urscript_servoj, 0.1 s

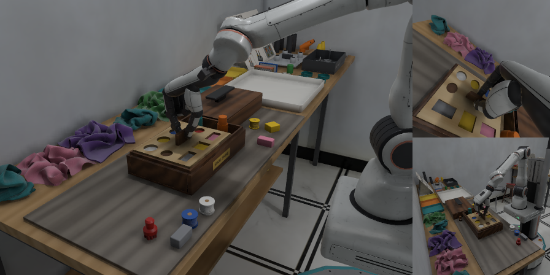R joints -15 -4 118 -35 38 28, 591 113 113, 1 -1 -100, 99 -11 2, 0, tips 21 51 176, 23 79 178, 9 64 90, -15 61 80, -31 59 72. Torso joints 355. Camera 150 904 536, 38 -81 -44, -90 -43 1
servoj([-0.2667, -0.0696, 2.0533, -0.6030, 0.6662, 0.4945])
rq_move(255)
set_thumb([0.021, 0.051, 0.176])
set_index([0.023, 0.079, 0.178])
set_middle([0.009, 0.064, 0.090])
set_ring([-0.015, 0.061, 0.080])
set_little([-0.031, 0.059, 0.072])
set_torso([0.355])

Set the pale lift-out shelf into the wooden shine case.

servoj([-0.2674, -0.0687, 2.0575, -0.6061, 0.6603, 0.5026])
set_thumb([0.024, 0.072, 0.168])
set_index([0.027, 0.059, 0.169])
set_middle([0.009, 0.064, 0.089])
set_ring([-0.015, 0.062, 0.079])
set_little([-0.030, 0.059, 0.073])
